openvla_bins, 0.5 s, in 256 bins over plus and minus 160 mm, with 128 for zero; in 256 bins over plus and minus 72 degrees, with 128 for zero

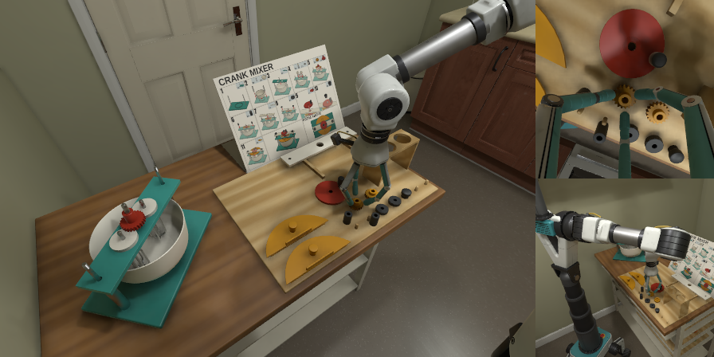R 241 53 755, 5 72 70, 86 -39 34, 32, tips 0 -22 199, 19 11 200, -19 11 200. Base. Camera 616, -5 -72 -70

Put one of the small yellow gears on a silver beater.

128 129 130 128 128 128 3 128 137 126 121 124 126 135 125 126 128 128 128
